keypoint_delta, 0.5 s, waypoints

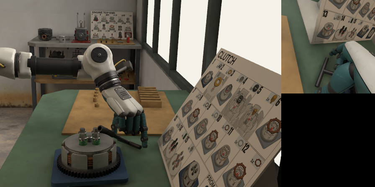R -17 353 803, 1 100 -1, 77 -1 -64, 63, tips 15 -6 124, 15 101 125, 7 43 75, -10 40 66, -21 39 59. Base. Camera 1175, 1 28 96, 100 -4 0

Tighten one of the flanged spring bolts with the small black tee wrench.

R500513500504500496497499502t500500500i500500500m500500500r500500500l500500500 B500500500
